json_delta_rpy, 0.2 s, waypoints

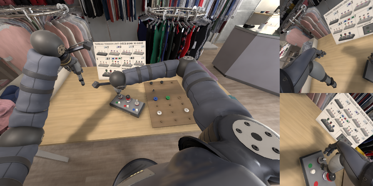R 547 -113 86, 0 0 -100, 97 -25 0, 34, tips 15 22 124, 24 71 126, 6 72 125, -10 40 66, -21 39 59. L 609 47 238, 0 0 -100, -100 0 0, 96, tips 15 12 123, 21 -106 124, 4 -106 125, -13 -107 122, -28 -104 102. Base. Camera 120 -37 540, 59 -32 -74, -47 -88 0

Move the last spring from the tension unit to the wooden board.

{"right": {"position": {"x": 1.1, "y": -0.5, "z": -4.2}, "grip": 0.28, "thumb": {"thumb_x": 0.0, "thumb_y": 6.0, "thumb_z": -1.0}, "index": {"index_x": -1.0, "index_y": -4.0, "index_z": -1.0}, "middle": {"middle_x": 0.0, "middle_y": -2.0, "middle_z": -1.0}, "ring": {"ring_x": 0.0, "ring_y": 0.0, "ring_z": -2.0}, "little": {"little_x": 0.0, "little_y": 0.0, "little_z": -2.0}}, "left": {"position": {"x": 0.2, "y": -0.3, "z": -0.1}}}
